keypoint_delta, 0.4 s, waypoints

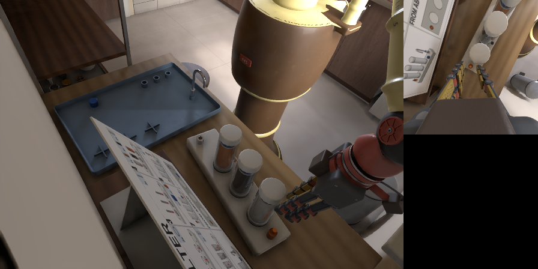R 229 502 244, -20 97 12, 52 0 86, 31. Base. Camera 720, 6 77 64, 100 -8 0

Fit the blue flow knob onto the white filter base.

R431458556501501502499500503 B500500500
